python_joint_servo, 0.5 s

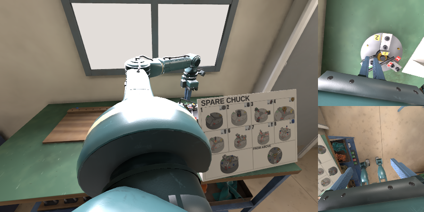R joints 107 18 -73 76 -79 115 -117, 475 -74 332, 0 0 -100, 0 -100 0, 110. L joints 44 95 -47 70 94 -88 -20, 319 681 120, 1 1 -100, 7 -100 -1, 12. Torso joints 362. Base. Head 80 34. Camera 46 87 489, 15 82 -56, 98 -18 0
right.servo_j([1.862, 0.314, -1.268, 1.333, -1.373, 2.009, -2.034])
right.gripper.move(0.110)
left.servo_j([0.767, 1.662, -0.827, 1.220, 1.648, -1.528, -0.344])
left.gripper.move(0.012)
torso.move(0.362)
base.move(0.000, 0.000, 0.000)
head.move(1.391, 0.590)

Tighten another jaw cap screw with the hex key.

right.servo_j([1.864, 0.310, -1.268, 1.327, -1.373, 2.010, -2.037])
left.servo_j([0.808, 1.918, -1.103, 1.397, 1.856, -1.349, -0.417])
head.move(1.389, 0.590)
